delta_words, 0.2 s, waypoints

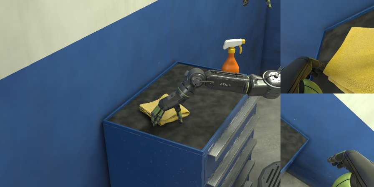R 534 530 1797, 0 100 0, -84 0 54, 96, tips 15 -12 123, 21 106 124, 4 106 125, -13 107 122, -28 104 102. L 64 841 1291, -5 100 -5, 100 5 0, 90, tips 15 6 125, 21 -99 126, 4 -99 126, -13 -100 122, -27 -97 106. Camera 867, -3 48 88, 100 6 0

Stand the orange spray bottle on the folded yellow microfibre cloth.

R right 0 tipaway 0 L right 13 tipaway 0t500500500i500500500m500500500r500500500l500497499
